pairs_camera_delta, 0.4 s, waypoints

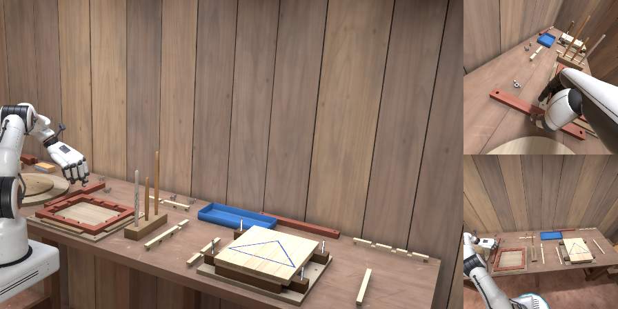R -669 118 2116, 5 88 47, 90 16 -41, 23, tips 21 36 177, 22 97 178, 9 62 106, -14 57 93, -31 55 84. Base. Camera 790, 6 -96 -27

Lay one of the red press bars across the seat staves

position x=+2 y=+43 z=+15 rotation rx=+0.4 ry=+0.5 rz=+0.3 grip=-1 thumb thumb_x=+0 thumb_y=+0 thumb_z=+0 index index_x=+0 index_y=+0 index_z=+0 middle middle_x=+0 middle_y=+0 middle_z=+0 ring ring_x=+0 ring_y=+0 ring_z=+0 little little_x=+0 little_y=+0 little_z=+0 | base forward=+0 left=+0 turn_left=+0.0
